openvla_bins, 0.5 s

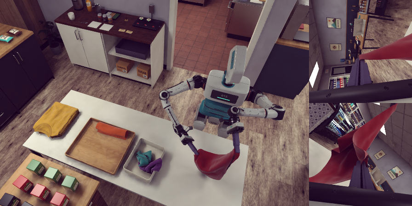R 324 385 1608, 47 67 -57, -63 -21 -75, 2. L 505 294 1307, -5 93 -38, -17 36 92, 2. Base. Camera 1721, -1 -64 -77

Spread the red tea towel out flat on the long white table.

128 128 128 128 128 128 0 128 128 128 128 128 128 4 128 128 128
